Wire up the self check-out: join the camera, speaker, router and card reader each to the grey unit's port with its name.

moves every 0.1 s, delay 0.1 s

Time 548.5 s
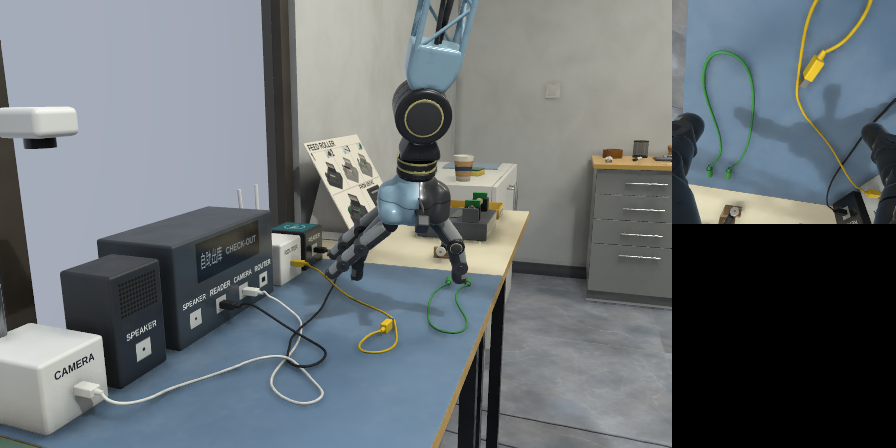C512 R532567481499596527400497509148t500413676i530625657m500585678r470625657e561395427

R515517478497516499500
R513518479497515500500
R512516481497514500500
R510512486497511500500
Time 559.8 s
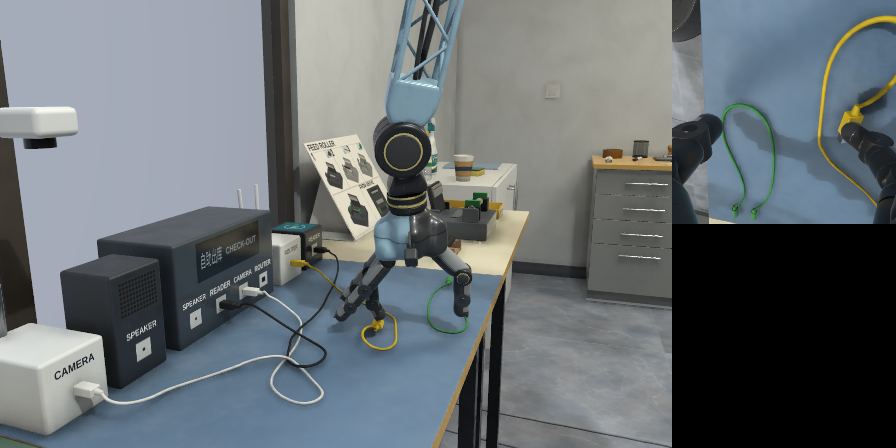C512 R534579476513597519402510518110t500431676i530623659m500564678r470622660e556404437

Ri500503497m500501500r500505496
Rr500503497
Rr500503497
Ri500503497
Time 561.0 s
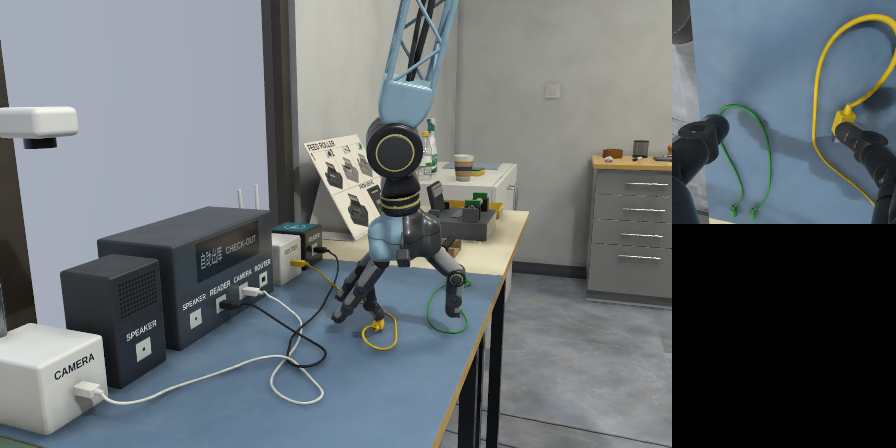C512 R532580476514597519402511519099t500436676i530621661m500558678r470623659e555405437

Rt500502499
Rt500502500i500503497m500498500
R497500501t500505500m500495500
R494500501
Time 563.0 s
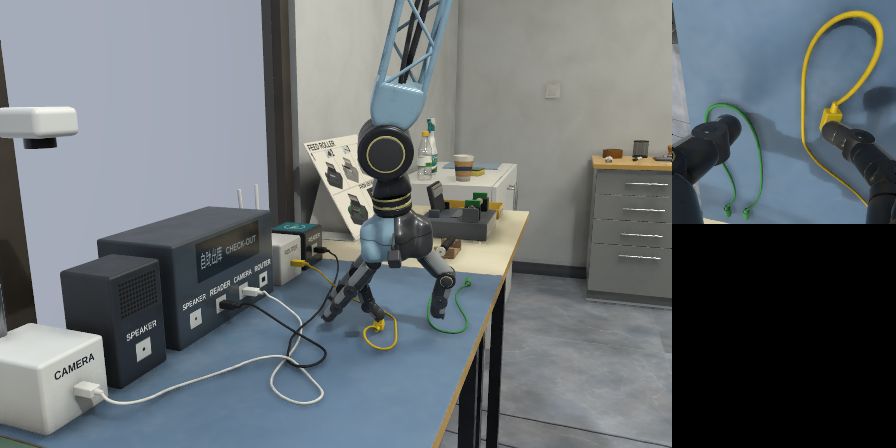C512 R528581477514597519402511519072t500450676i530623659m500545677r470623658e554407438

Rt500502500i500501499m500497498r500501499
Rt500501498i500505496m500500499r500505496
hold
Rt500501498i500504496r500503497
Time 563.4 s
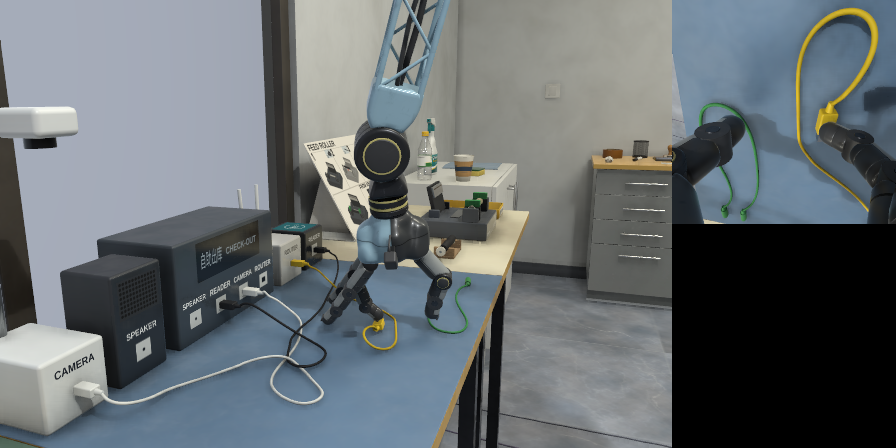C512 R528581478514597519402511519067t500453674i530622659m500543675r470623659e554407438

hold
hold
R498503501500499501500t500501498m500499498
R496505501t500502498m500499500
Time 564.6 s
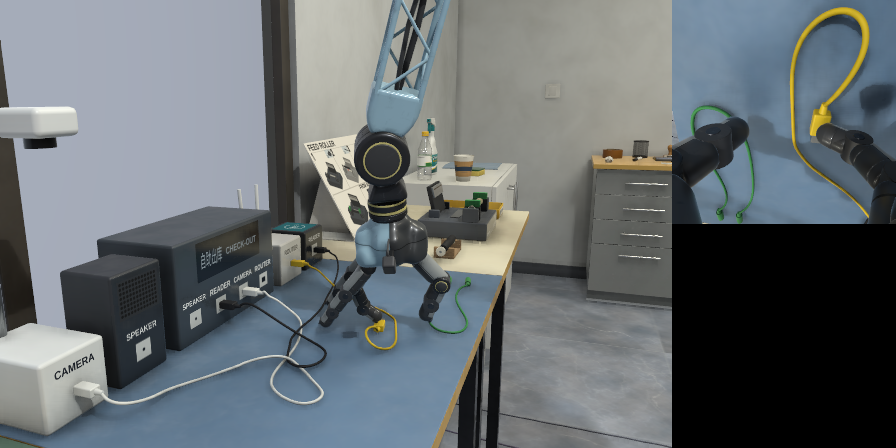C512 R526583478513597520402509519059t500456671i530619662m500539672r470617663e553409438

Rt500501498i500502498m500502499r500499501
R500503500i500499500m500503500
R500503500r500501499
Rt500501499m500502500r500501499
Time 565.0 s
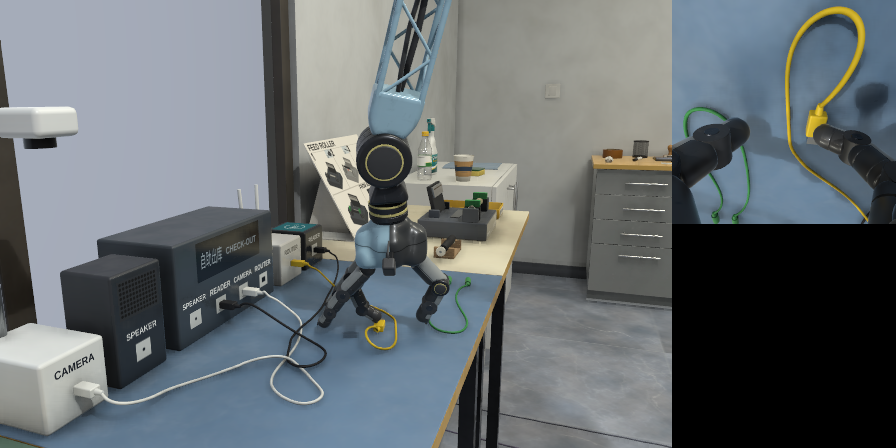C512 R525584478510597520402507518056t500458669i530617663m500536670r470616665e553409438

Rm500502500r500500499
Rt500500499r500498501
Rt500500499m500501500
R499503500t500500499m500501500
R497505501500500501500t500500499
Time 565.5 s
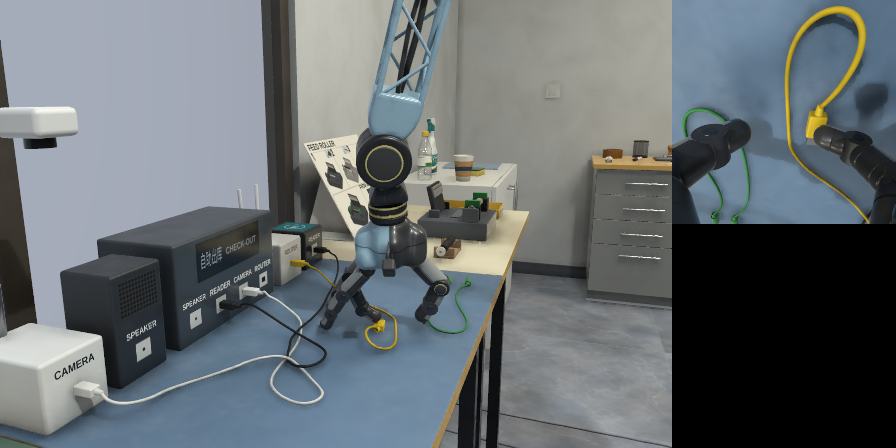C512 R525584479510597520402507518054t500459668i530615664m500536669r470615664e553409438

R497506501t500500499m500501500
R498504501t500500499m500502500
Rt500500498m500503500
Rt500500498
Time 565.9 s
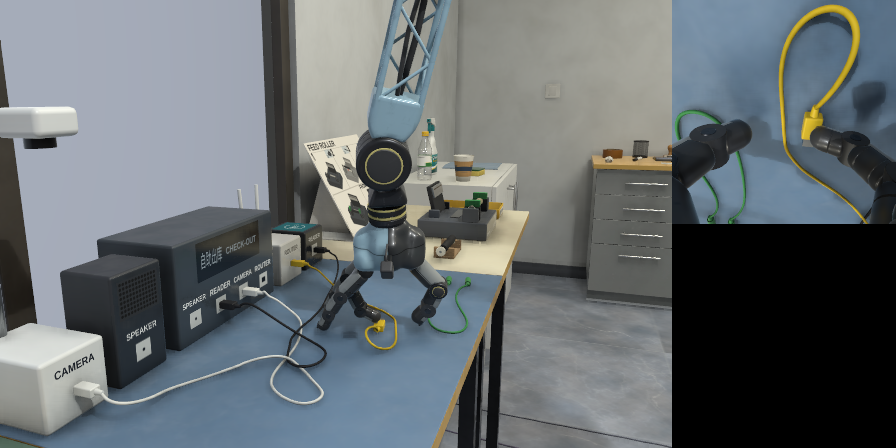C512 R524585479509598520402505518050t500460666i530615664m500533666r470615664e552410438

Rt500501498m500503500
Rm500503500
Rt500501499
Rm500502500
Rt500501499m500502500
Rm500501499
hold
Rt500500499
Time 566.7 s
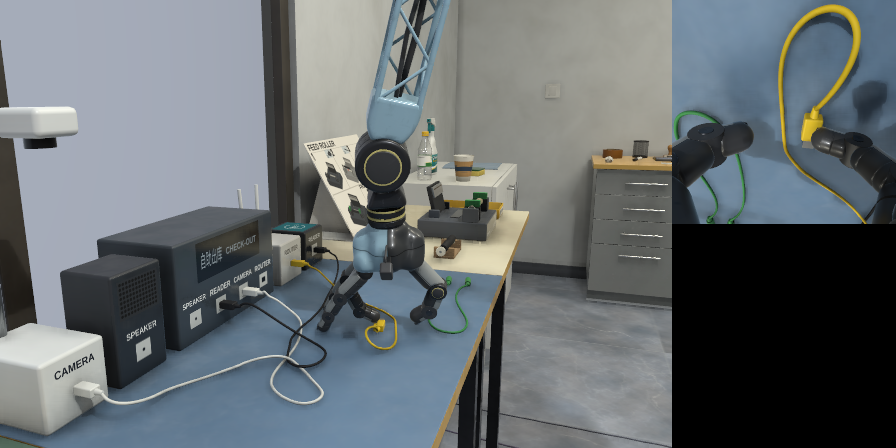C512 R524585479510598520402506518049t500462663i530615664m500534664r470615664e552411438

R498501500501500501500t500501499m500500499
R497501500502501502500
hold
R499500499t500500499m500500499
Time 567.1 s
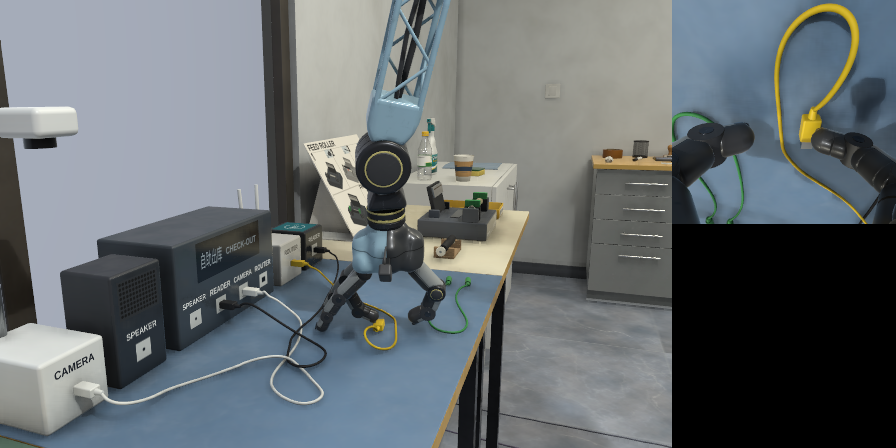C512 R523586479508597521402504519048t500462661i530615664m500534663r470615664e551411437

Rt500500499
hold
Rt500500498i500510493m500502499r500510493
Rt500504497m500498498
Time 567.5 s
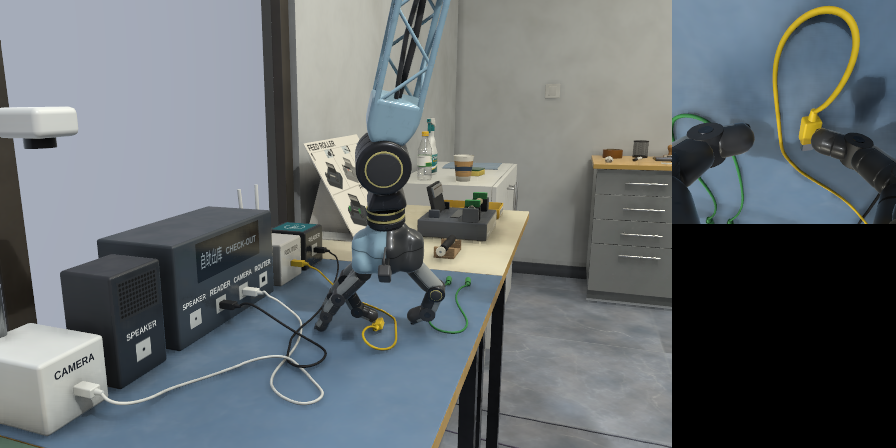C512 R523586479508597521402504519048t500463660i530618663m500534662r470617663e551411436

Rt500501499i500506495m500500499r500507495
R499500500501500500500t500501499i500501499m500499499r500503498
R498502500505500502500t500503500i500501499m500497500
R497503500506500503500m500495500
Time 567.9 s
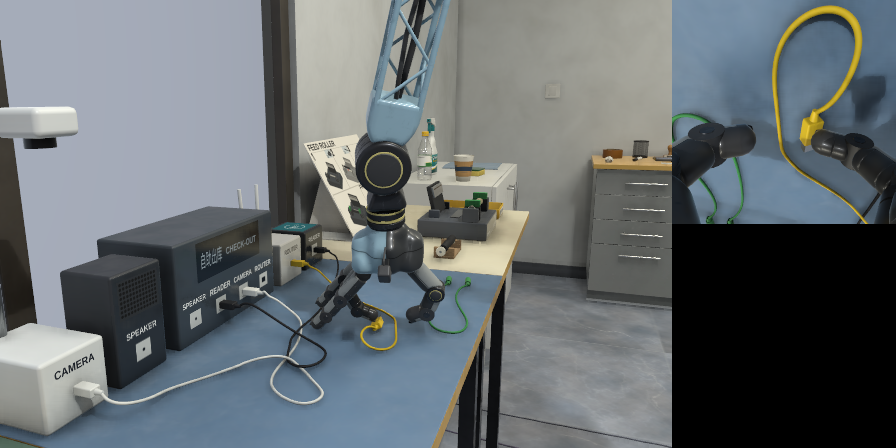C512 R523586479507597524402503519045t500465658i530622660m500533660r470625657e550412433

R498502498505499503500t500503500m500495500
Rt500504500m500496500
Rt500503499i500502498m500498499
Rt500501500i500503497m500499500r500501499
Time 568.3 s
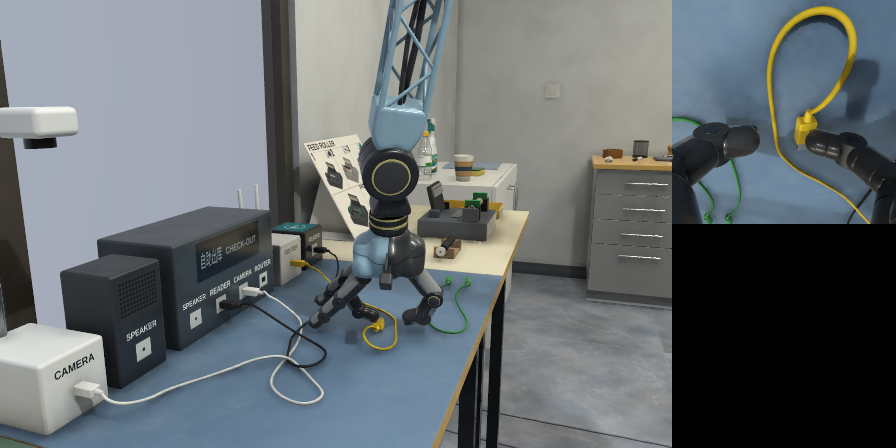C512 R523586479504596528402499519036t500469658i530622659m500528660r470624658e548413427

hold
R499500500503501501500i500503497
R497501499507502502500t500503500m500497500
R496501497507502502500t500505500m500496500
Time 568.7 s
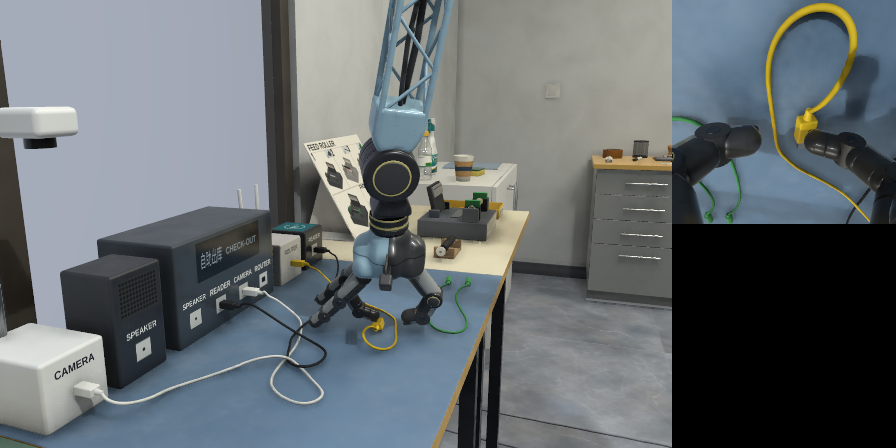C512 R522586479504595531402497520035t500469658i530621660m500527660r470623658e546414420

Rt500502499i500502498m500498499r500500499
Rt500501499i500501499m500498499r500499501
Rt500501499i500500499r500498501
Rt500501500i500505496m500500501r500504496
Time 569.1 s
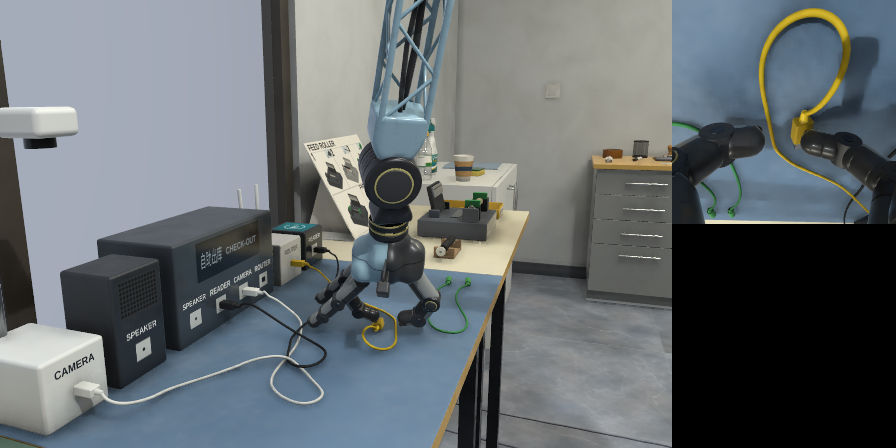C512 R522586479503594534402495521029t500472657i530619662m500524659r470621661e544416415

Rt500500501m500499500r500504496
Rt500501500i500504496r500501500
R500500501t500502500i500504496m500500501r500502499
Ri500504496m500500501
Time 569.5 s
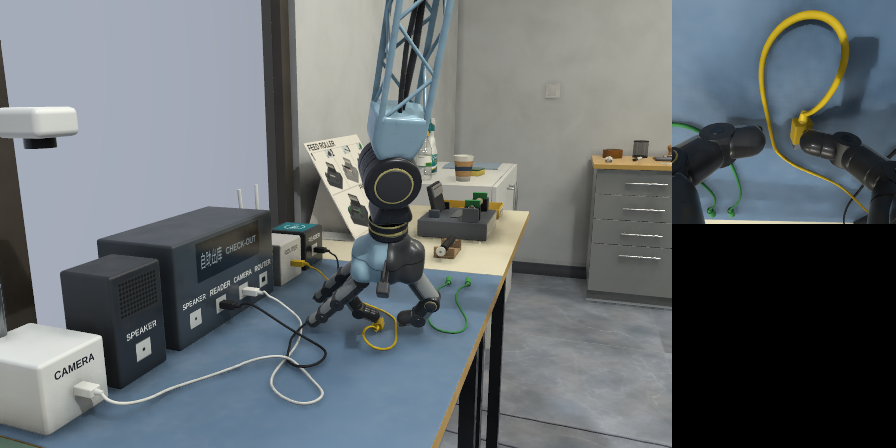C512 R522586479503594534402495521028t500472658i530620661m500523659r470623658e544416415

Ri500503497
Ri500503497
Ri500503497
Ri500503497r500502498
R500501500502500501500t500502500i500507494m500497500
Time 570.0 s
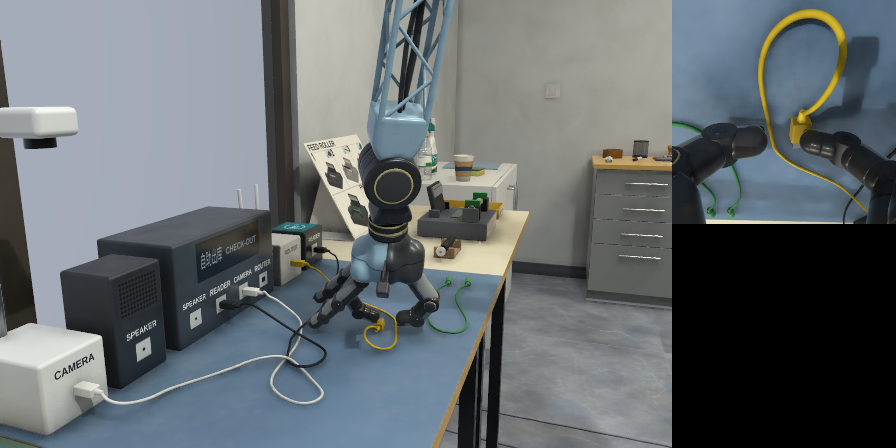C512 R521586479503594534402495521027t500474658i530618663m500524660r470623658e544416415

R499501499506500502500t500501500i500507494m500499500r500501498
R498501497510500504500i500505496m500498499r500499500
R497500497510500504500t500501500i500499500m500498499r500499501
Ri500497502r500500499
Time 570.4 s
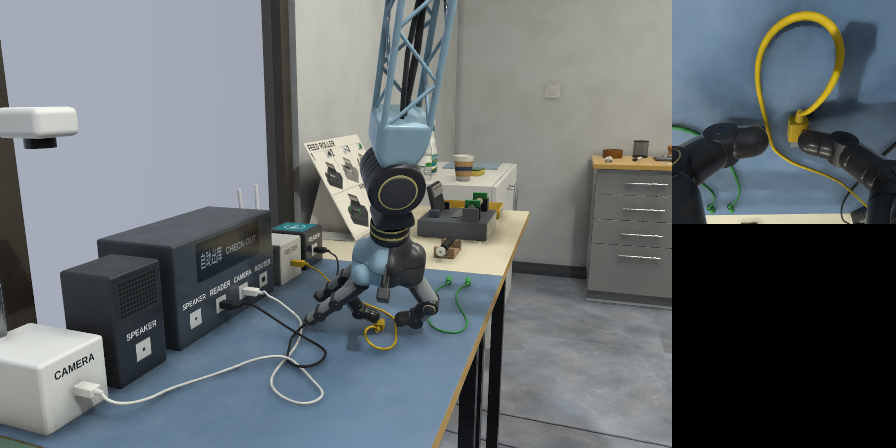C512 R521587479500591542403490520024t500475658i530623658m500522660r470619662e541422399

Ri500497503r500501499
Ri500504497m500500501r500505495
Rm500500501
Rt500501500i500500499m500499500r500501499
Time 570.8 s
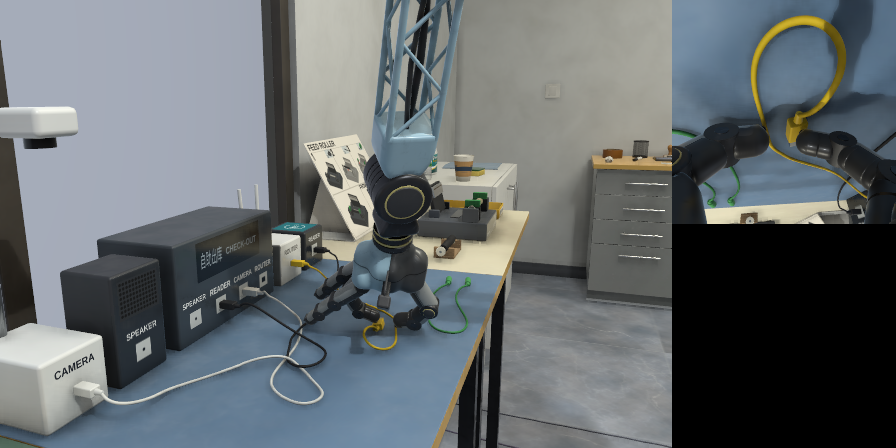C512 R521587479499589545403488520022t500475658i530621660m500520660r470620661e540423396

Rt500502499i500498502m500498499r500496503
Ri500497503
R499500500502501500500t500501500i500503498m500499500r500503498
R497500500506503500500t500504501m500497501
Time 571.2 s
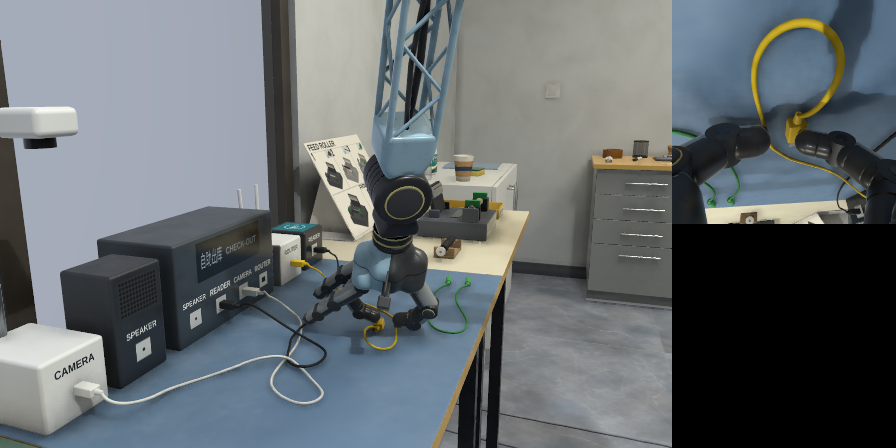C512 R521587479499589545403488520019t500477657i530622660m500519659r470620661e540424395

R496500499507504500500t500504501
R497500498t500501500m500499500
R499500500502501500500t500501499i500499500m500498499r500498502
Rt500501499i500498501m500498499r500497503
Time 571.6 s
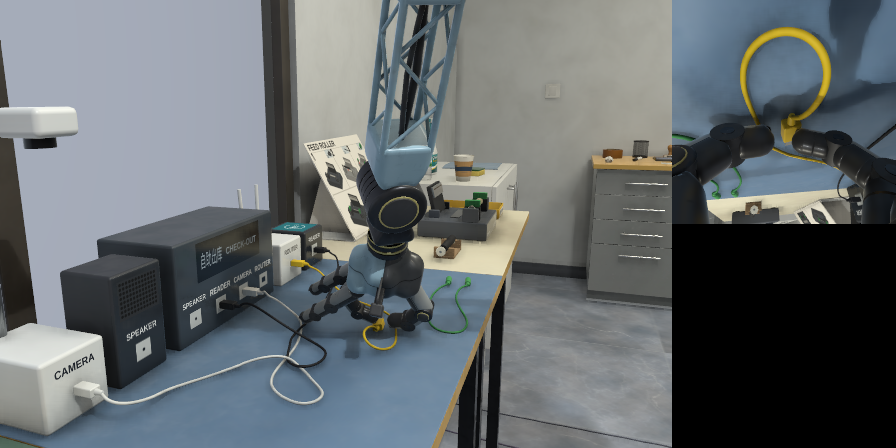C512 R519587478500586551404487523014t500480658i530623659m500517660r470625657e539428386

Ri500498501r500496503
Ri500506495m500500501r500501499
Ri500508493m500499500
Rt500501500m500501500
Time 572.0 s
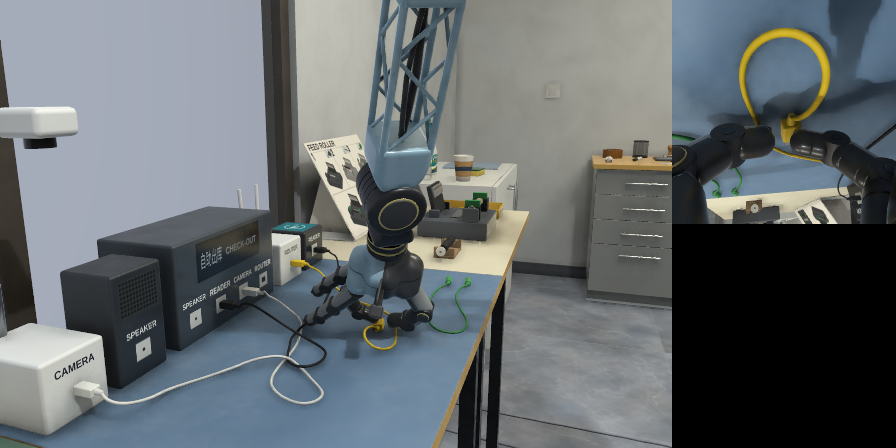C512 R519587479500586552404487523012t500480657i530619662m500516660r470622659e539429385

Rt500502500
R499501501i500504496m500501500r500501499
hold
R499501501
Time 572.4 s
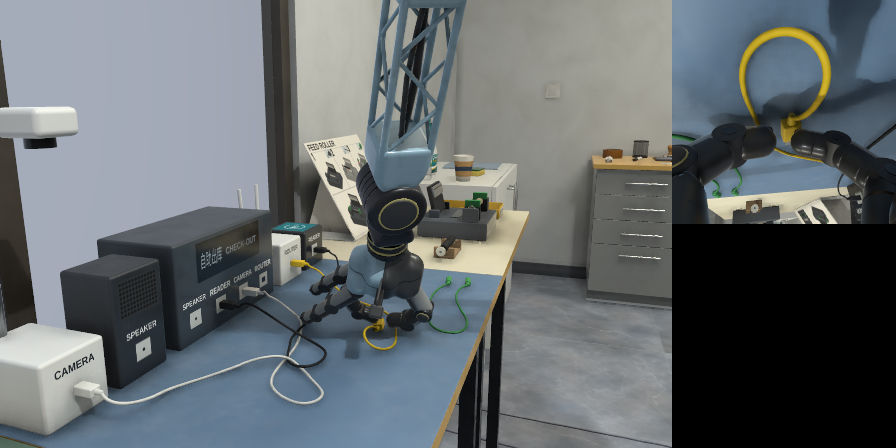C512 R519587479500586552404487523011t500482657i530622660m500516659r470624657e539429385

R499501500i500504496m500500501
R498501500i500503497
R498501500
hold
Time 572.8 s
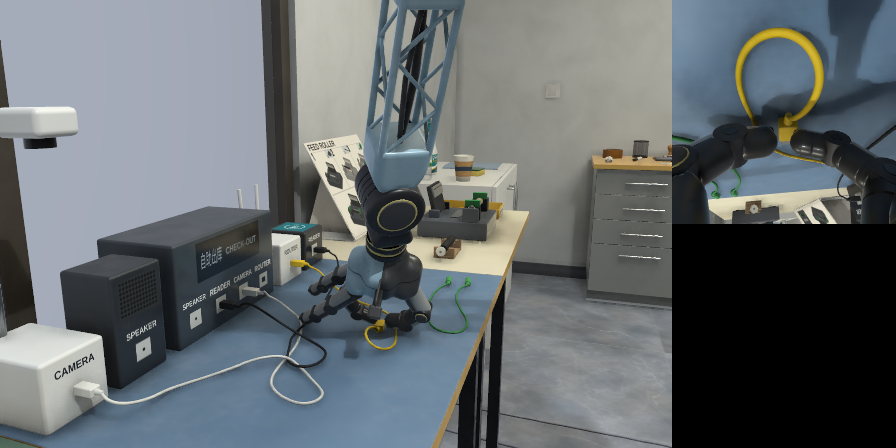C512 R519587479500586552404487523010t500482657i530621660m500515659r470625657e539430386

R499502500
Ri500503497m500502502
R499502500
R499502500
Ri500503497m500503503
Rm500504503
Ri500503497
Ri500503497m500505504
Ri500503497
R499502500i500507494
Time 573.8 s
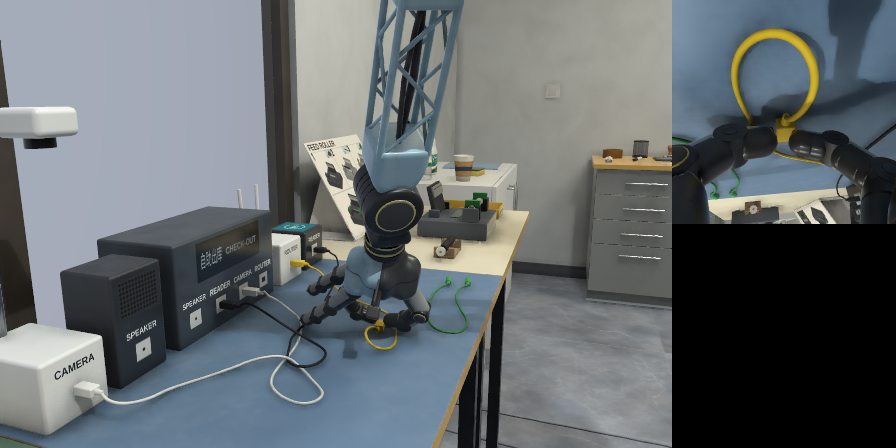C512 R518587479500586552404486523009t500482658i530618663m500514659r470625657e539430386

R498502500m500506504
hold
R498502500i500503497m500506505
R498502500
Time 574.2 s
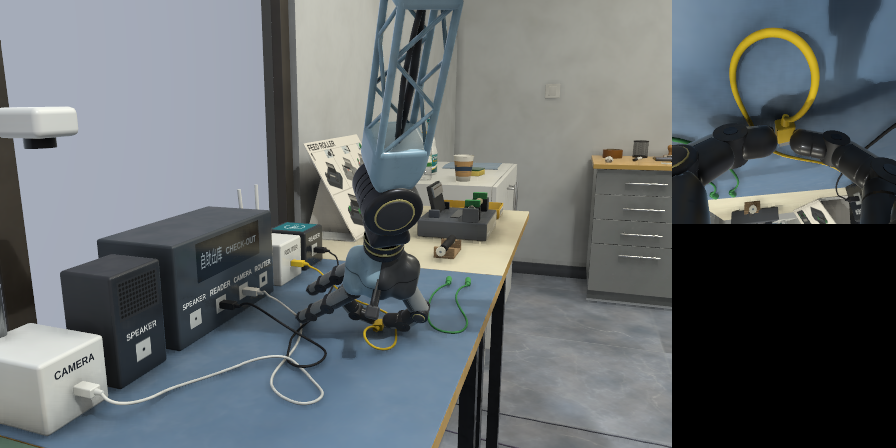C512 R518587479500586552404486523011t500482658i530624657m500516660r470625657e539430386

Rm500505504
R500503501m500501501
Rm500497498
Rm500496497
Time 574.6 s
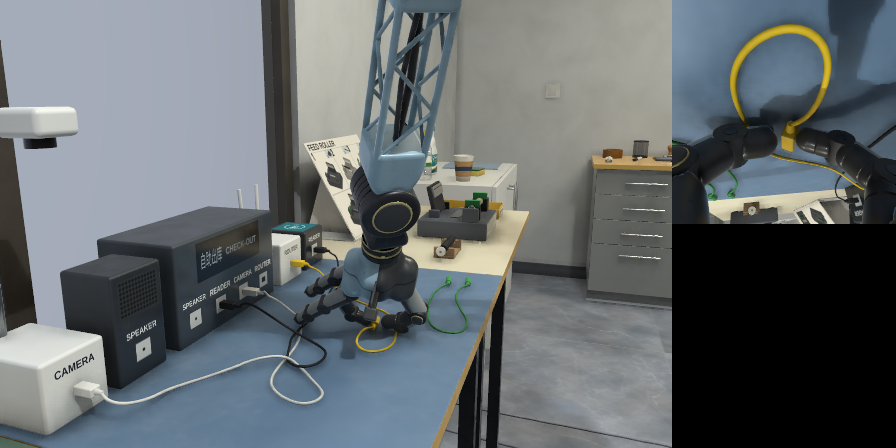C512 R517588479500586552404487523015t500482657i530625657m500520663r470625657e538430386

hold
hold
Rm500499499
R500498500
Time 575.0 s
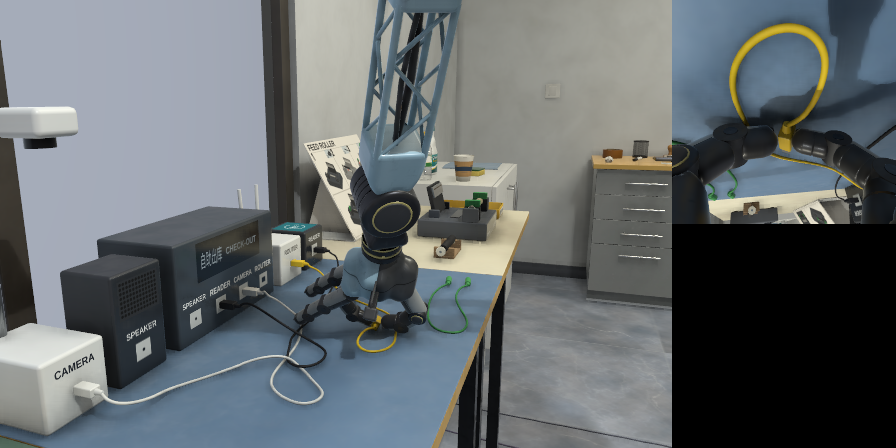C512 R517588479500586552404487523012t500482657i530625657m500517660r470625657e538430386

R501496500
R502495500
R503495500
R502496500
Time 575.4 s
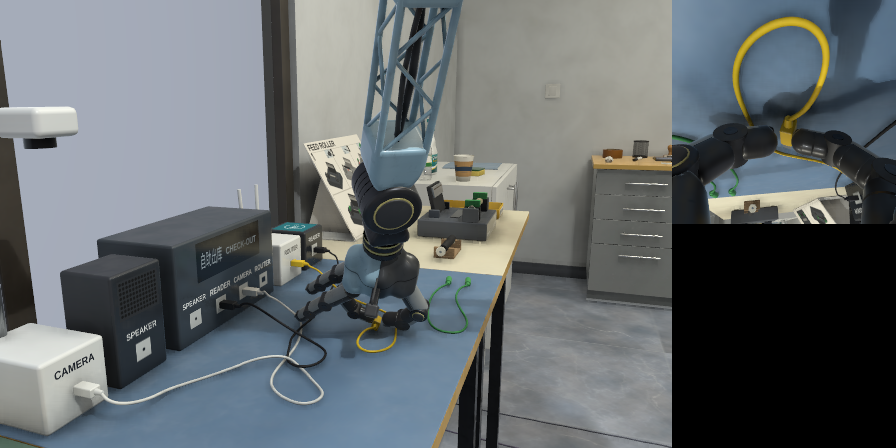C512 R518586479500586552404487523011t500482658i530625657m500517660r470625657e539429386

R502497500
R502499500
R502500499
R502501499
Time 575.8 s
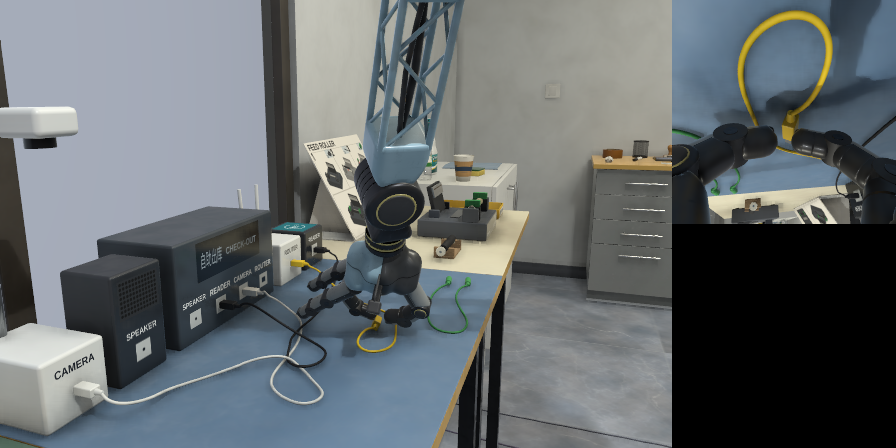C512 R519585479500586552404486523011t500482658i530625657m500516660r470625657e539428386

R502501499
R503501500
R503501500
hold
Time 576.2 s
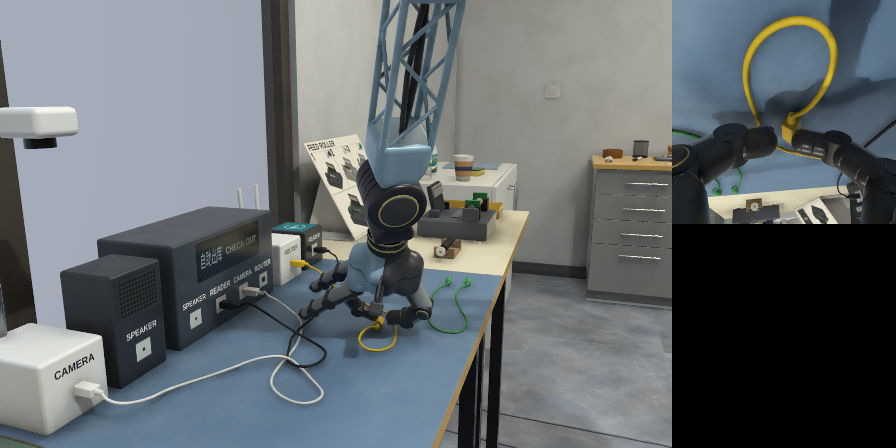C512 R520586479500586552404487523011t500482658i530625657m500516660r470625657e539428385

hold
hold
hold
R501500500
R501501499
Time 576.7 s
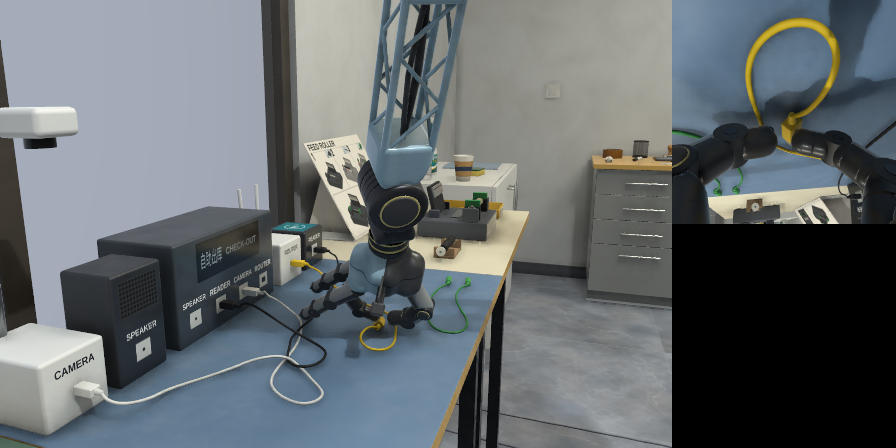C512 R520586479500586552404487523011t500482658i530625657m500516660r470625657e539428385

hold
R500502499
hold
hold
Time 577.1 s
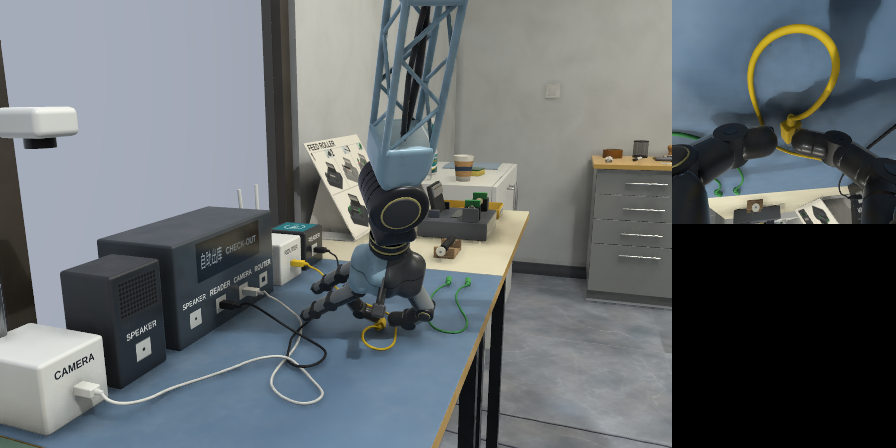C512 R520587478501586552404487523011t500482658i530625657m500516660r470625657e539429385

R499500500
hold
R500500500
hold
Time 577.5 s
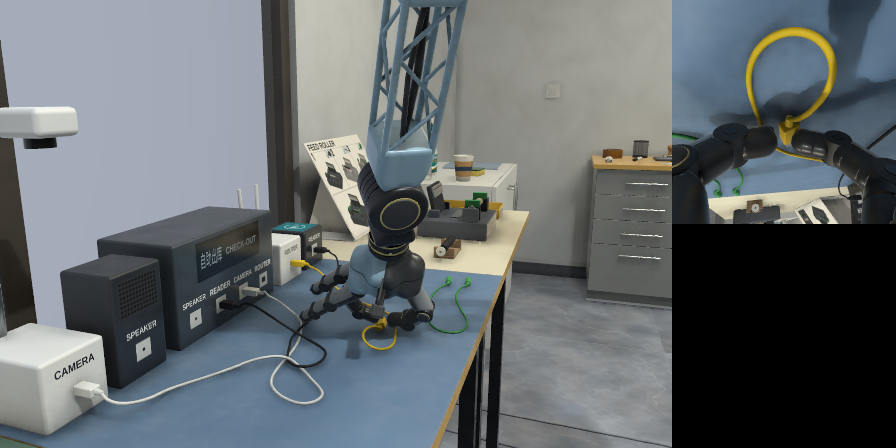C512 R520587478500586552404487523011t500482658i530625657m500516660r470625657e539429385

hold
hold
hold
R499500500
R498500500
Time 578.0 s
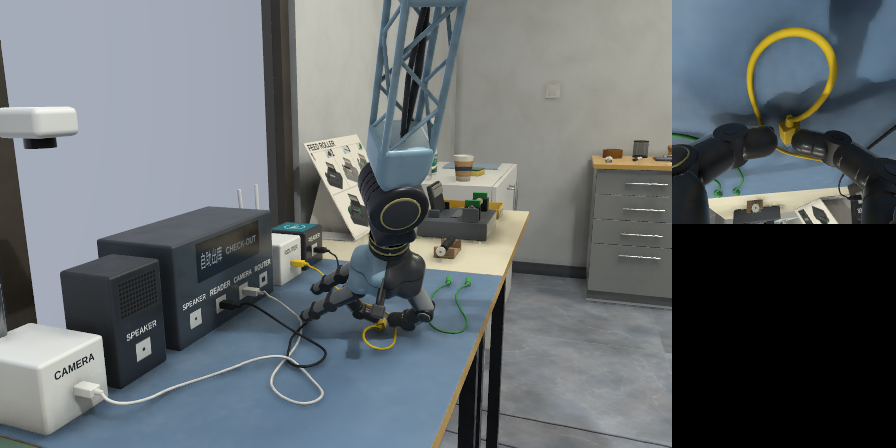C512 R520587478500586552404487523011t500482658i530625657m500516660r470625657e539429385

R498501501
R498501501
R499501500
hold
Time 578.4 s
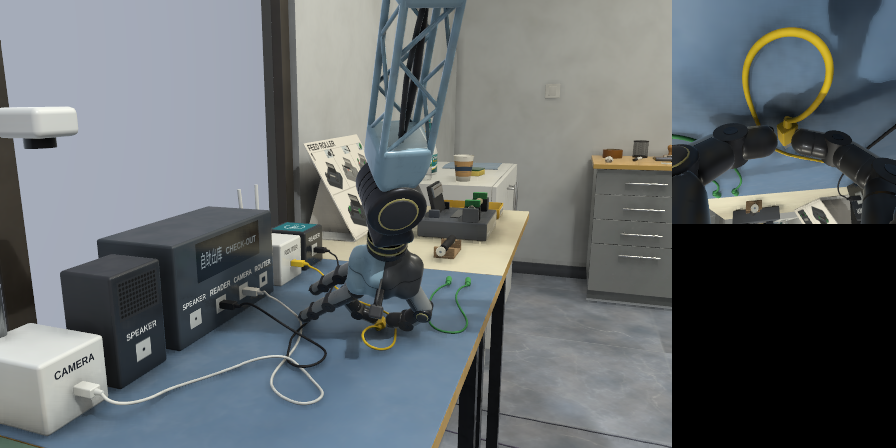C512 R519587479500586552404487523011t500482658i530625657m500516660r470625657e539429385

R500502500m500499500
hold
R500502500
R500503500m500500501
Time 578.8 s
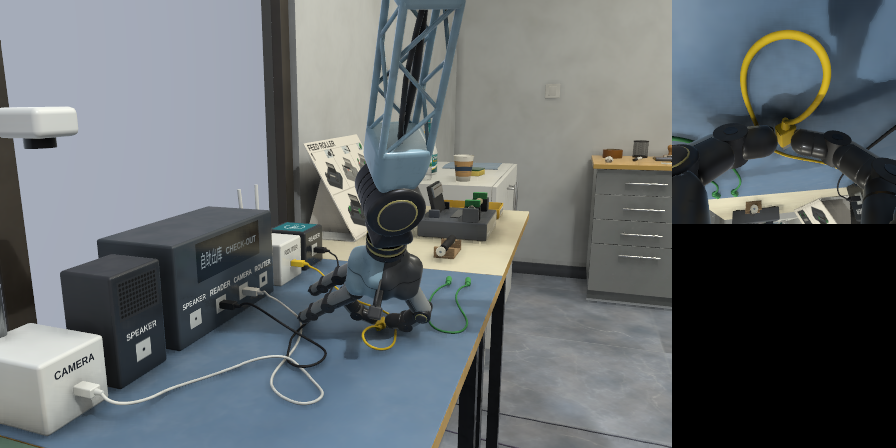C512 R519587479500586552404486523010t500482658i530625657m500515659r470625657e539430385

hold
Rm500501502
Rm500501503
hold
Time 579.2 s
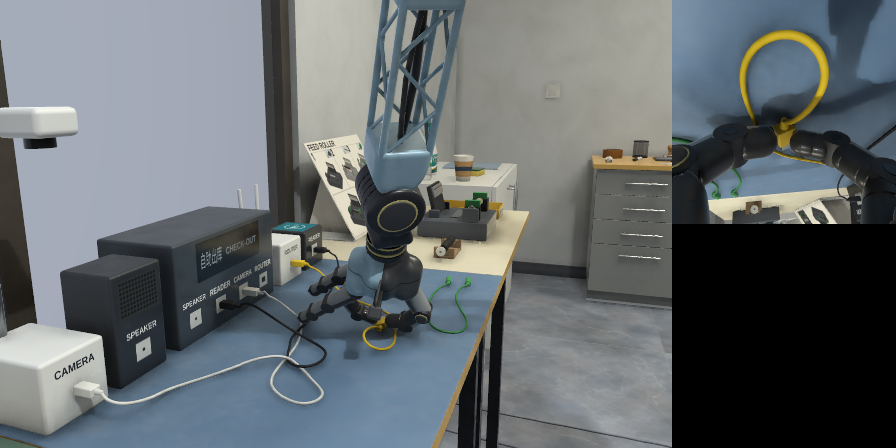C512 R519587479500586552404486523010t500482658i530625657m500515658r470625657e539430385

hold
R501502500500500498500m500502503
R501502500500500497500m500502504
R501502500499500497500e500498509
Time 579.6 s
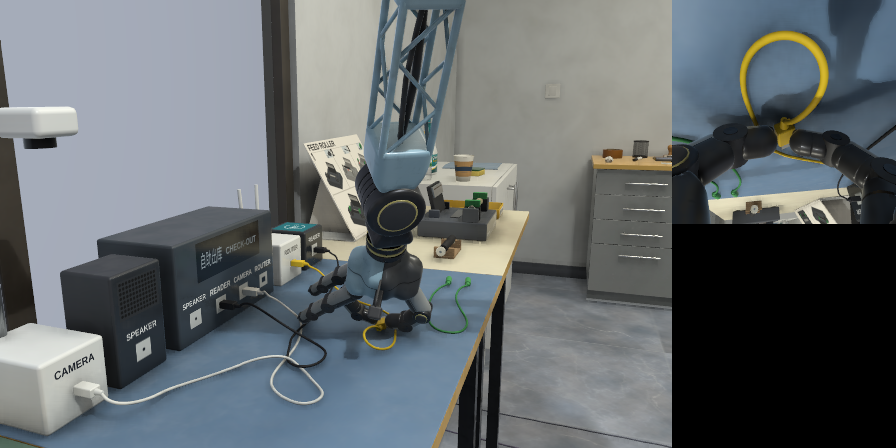C512 R519587479501586552404488523009t500482658i530625657m500515659r470625657e539429386

R500502500499500497500m500503504
R500501500499500496500m500505504
hold
R501502500500500498500m500506504
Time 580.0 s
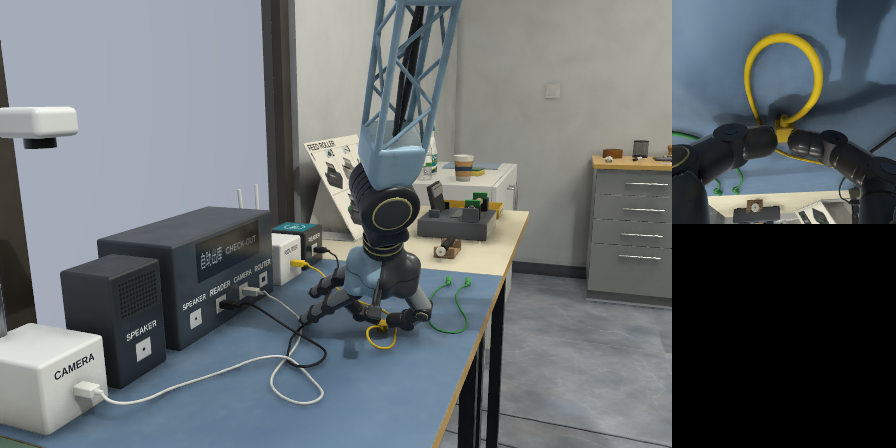C512 R519587478505586551403492523008t500482658i530625657m500514660r470625657e539428389

hold
Rm500506504
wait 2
R500502502m500506503
R500502503
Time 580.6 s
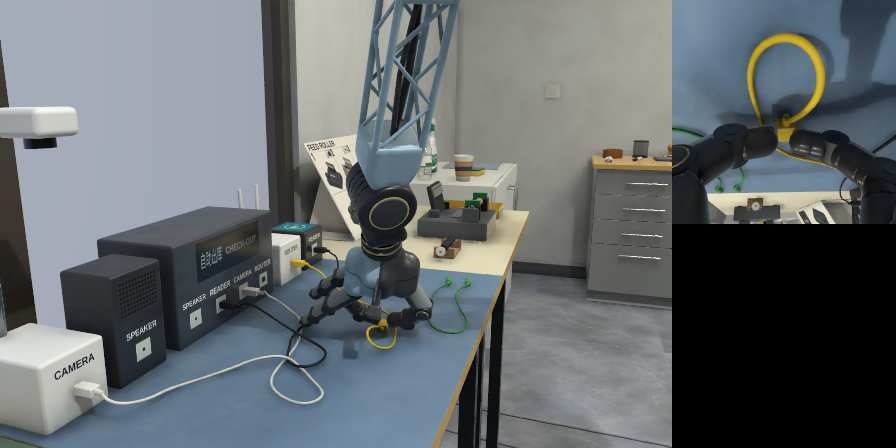C512 R520587478506586551403493523009t500482658i530625657m500515660r470625657e539428389

R500502504m500507503
R499502504
R499502501
R499503499m500503503
